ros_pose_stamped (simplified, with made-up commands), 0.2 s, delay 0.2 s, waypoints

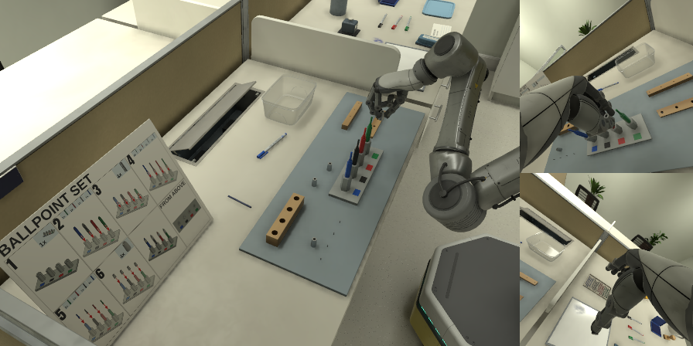R 605 -321 417, 0 0 -100, 100 0 0, 104, tips 9 -10 133, 25 112 135, 7 113 135, -11 113 131. L 544 124 178, 5 0 -100, -98 -18 -5, 3, tips 17 -40 134, 25 -58 135, 7 -60 135, -11 -46 61. Base. Camera 395 1125 865, 33 -65 -69, -89 -46 1
right_pose: {position: {x: 0.6048, y: -0.3209, z: 0.4167}, orientation: {x: -0.707, y: -0.707, z: 0.000, w: 0.002}}
right_gripper: {position: 0.1037}
right_thumb: {thumb_x: 0.0088, thumb_y: -0.0099, thumb_z: 0.1331}
right_index: {index_x: 0.0249, index_y: 0.1122, index_z: 0.1349}
right_middle: {middle_x: 0.0065, middle_y: 0.1127, middle_z: 0.1353}
right_ring: {ring_x: -0.0114, ring_y: 0.1131, ring_z: 0.1314}
left_pose: {position: {x: 0.5440, y: 0.1239, z: 0.1778}, orientation: {x: -0.769, y: 0.638, z: -0.022, w: 0.016}}
left_gripper: {position: 0.0034}
left_thumb: {thumb_x: 0.0168, thumb_y: -0.0397, thumb_z: 0.1339}
left_index: {index_x: 0.0254, index_y: -0.0581, index_z: 0.1350}
left_middle: {middle_x: 0.0069, middle_y: -0.0605, middle_z: 0.1347}
left_ring: {ring_x: -0.0110, ring_y: -0.0457, ring_z: 0.0613}
base: {forward: 0.0000, left: 0.0000, turn_left: 0.000}

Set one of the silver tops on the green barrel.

right_pose: {position: {x: 0.6043, y: -0.3185, z: 0.4174}, orientation: {x: -0.707, y: -0.707, z: 0.000, w: 0.001}}
left_pose: {position: {x: 0.5616, y: 0.1248, z: 0.1785}, orientation: {x: -0.818, y: 0.574, z: -0.016, w: 0.021}}
left_gripper: {position: 0.0000}
left_thumb: {thumb_x: 0.0167, thumb_y: -0.0468, thumb_z: 0.1318}
left_index: {index_x: 0.0246, index_y: -0.0547, index_z: 0.1346}
left_middle: {middle_x: 0.0067, middle_y: -0.0568, middle_z: 0.1332}
left_ring: {ring_x: -0.0109, ring_y: -0.0450, ring_z: 0.0618}
base: {forward: 0.0000, left: -0.0001, turn_left: -0.001}
